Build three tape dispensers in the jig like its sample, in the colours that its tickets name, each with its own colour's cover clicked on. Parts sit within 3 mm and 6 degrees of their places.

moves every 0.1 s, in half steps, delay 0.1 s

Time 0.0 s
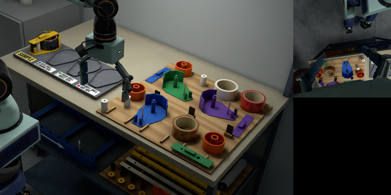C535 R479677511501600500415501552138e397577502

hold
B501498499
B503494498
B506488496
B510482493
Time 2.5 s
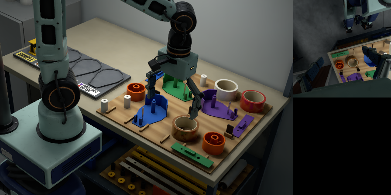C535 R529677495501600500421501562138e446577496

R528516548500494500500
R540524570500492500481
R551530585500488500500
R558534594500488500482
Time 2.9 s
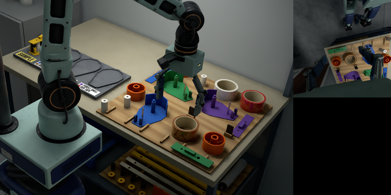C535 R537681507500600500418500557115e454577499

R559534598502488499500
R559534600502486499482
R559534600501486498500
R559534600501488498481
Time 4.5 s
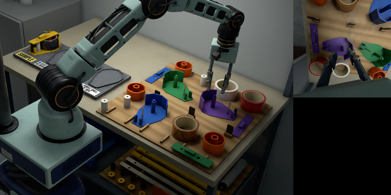C535 R581711580499600499404499527042e509614539

hold
hold
hold
R501512498
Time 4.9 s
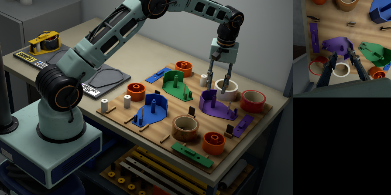C535 R581710580500600500404500527042e509614539

R501526498
R502544499
R500554500
R500550500
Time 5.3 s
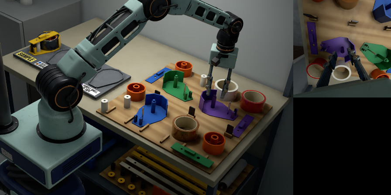C535 R581717580500600500404500527042e510615539

R500532500
R500514500
hold
R500500500
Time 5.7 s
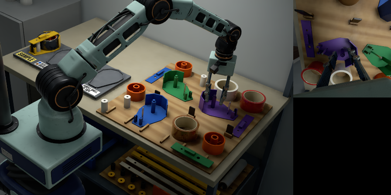C535 R581723580500600500404500527042e512618540

R500500500500500500460
R500500500500500500460
R500500500500500500461
hold
hold
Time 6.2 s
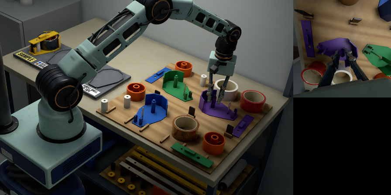C535 R581723580500600500404500527016e512618540

hold
hold
hold
R500486500
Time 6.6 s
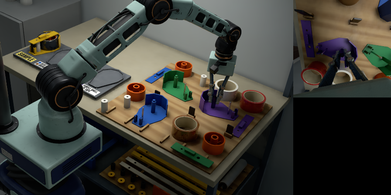C535 R581723580500600500404500527015e512618540

R500466500
R500432500
R493410504500504500500
R461406517500518500500
